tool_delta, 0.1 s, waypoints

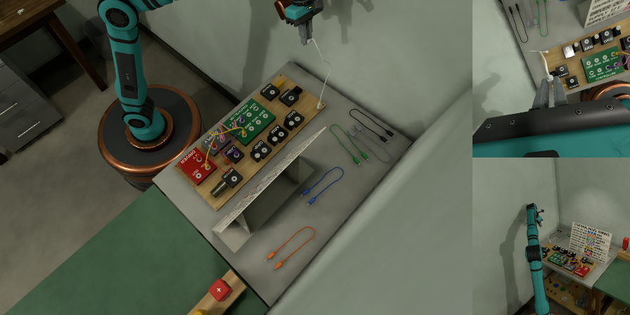R 180 720 765, 19 95 -25, -80 0 -60, 11. Camera 1019, -6 90 43, 100 7 0

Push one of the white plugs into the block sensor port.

R457526528500506500489
